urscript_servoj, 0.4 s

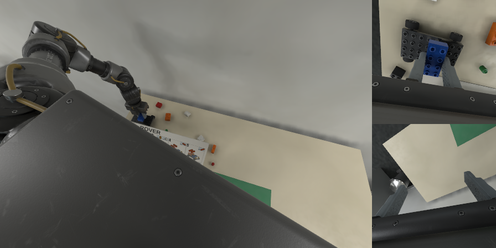R joints -4 135 2 124 -58 34 136, 357 -478 550, 0 0 -100, 0 100 0, 110. L joints 67 63 -122 93 -37 -13 -45, 355 498 78, 0 0 -100, 31 -95 0, 30. Torso joints 884. Base. Head 32 62. Camera 105 35 831, 40 25 -88, 53 -85 0
servoj([-0.0751, 2.3640, 0.0276, 2.1582, -1.0079, 0.5971, 2.3792]) # right
rq_move(0) # right
servoj([1.1699, 1.1038, -2.1338, 1.6263, -0.6521, -0.2195, -0.7842]) # left
rq_move(185) # left
set_torso([0.884])
set_base([0.000, 0.000, 0.0000])
set_head([0.5573, 1.0804])

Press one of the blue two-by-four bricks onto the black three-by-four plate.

servoj([1.1180, 1.1050, -2.1422, 1.5510, -0.5864, -0.1799, -0.8609]) # left
rq_move(217) # left
set_base([0.000, 0.000, -0.0001])
